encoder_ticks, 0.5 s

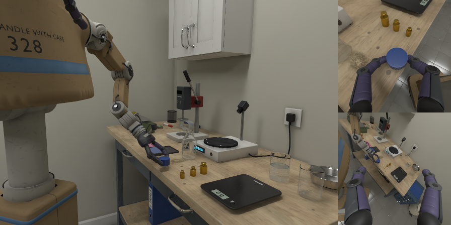R joints 88 35 -37 143 -70 3 -163, 277 -14 525, 21 87 -45, 93 -4 36, 126, tips 0 -74 146, 0 74 147. L joints -14 70 -68 104 43 -12 146, 264 413 39, 75 -13 -64, -17 -99 0, 40, tips 0 33 146, 0 -23 146. Torso joints 720. Camera 558 -469 380, -29 94 -15, 95 30 1
3049,2442,1626,3676,1247,2088,195,126,0,-74,146,0,74,147,1885,2843,1270,3226,2533,1912,3714,40,0,33,146,0,-23,146,720

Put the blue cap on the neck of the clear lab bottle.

3049,2443,1626,3676,1247,2088,195,126,0,-74,146,0,74,147,1830,3069,1279,3368,2602,1891,3832,24,0,3,136,0,17,125,720
